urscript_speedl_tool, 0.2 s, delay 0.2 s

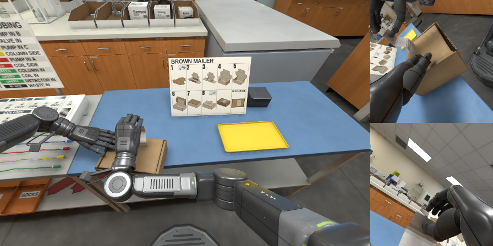R -196 413 365, -4 47 88, -2 -88 47, 23, tips 15 27 124, 22 65 126, 4 65 125, -13 65 122, -27 67 109. L -358 556 344, 16 99 0, -99 16 4, 31, tips 55 -104 75, 27 -144 96, 5 -156 99, -18 -146 96, -40 -123 85. Base. Head -3 46. Camera 1399, 0 74 67, 100 0 0

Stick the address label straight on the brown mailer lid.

speedl(in_tool([0.006, -0.001, -0.001, 0.00, 0.00, 0.00]), a=5) # right
rq_move(194) # right
set_thumb([0.000, 0.000, 0.000]) # right
set_index([0.000, 0.000, 0.000]) # right
set_middle([0.000, 0.000, 0.000]) # right
set_ring([0.000, 0.000, 0.000]) # right
set_little([0.000, 0.000, 0.000]) # right
speedl(in_tool([-0.020, 0.006, -0.003, -0.01, -0.02, -0.15]), a=5) # left
rq_move(184) # left
set_thumb([0.000, 0.000, 0.000]) # left
set_index([0.001, 0.004, 0.009]) # left
set_middle([-0.001, 0.014, 0.009]) # left
set_ring([-0.002, 0.005, 0.004]) # left
set_little([0.000, 0.000, 0.000]) # left
set_base([0.000, 0.000, 0.00])
set_head([0.00, 0.00])
